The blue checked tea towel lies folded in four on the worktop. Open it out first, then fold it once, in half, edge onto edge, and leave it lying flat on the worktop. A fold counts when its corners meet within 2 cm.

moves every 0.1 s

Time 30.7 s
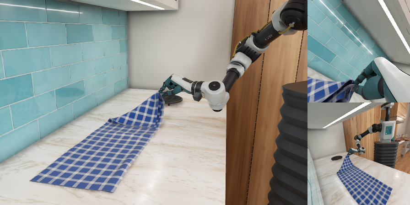C516 R510562515429557541450418528000t510540625i517553626m506545563r490543556l478542551e605516537

R508528527493495501500
R508528525492494500500
R506527522492493498500
R505526519492493497500
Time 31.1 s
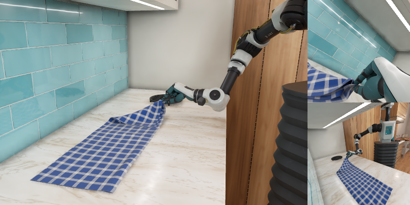C516 R513573525425560529448421532000t510540625i517553626m506545563r490543556l478542551e606511540

R504523515492493496500
R503520512493494496500
R502517509494495496500
R502514507495496496500
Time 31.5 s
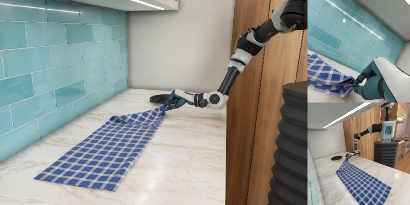C516 R514583530427566516442427535000t510540625i517553626m506545563r490543556l478542551e607510540

R501508504497498497500
hold
hold
hold
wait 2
